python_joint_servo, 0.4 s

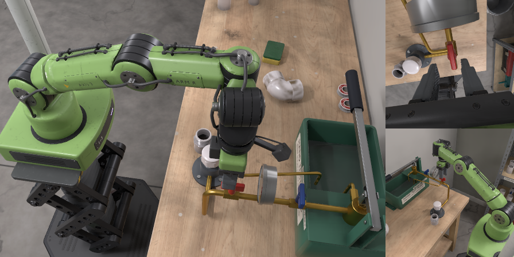R joints 12 57 7 35 75 84 98, 500 -154 245, 0 0 -100, 0 -100 0, 39. Torso joints 305. Camera 480 -538 914, -9 59 -80, 99 15 0
arm.servo_j([0.204, 0.993, 0.125, 0.608, 1.301, 1.460, 1.705])
arm.gripper.move(0.039)
torso.move(0.305)

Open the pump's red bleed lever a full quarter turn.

arm.servo_j([0.272, 1.017, 0.328, 0.637, 1.381, 1.290, 1.676])
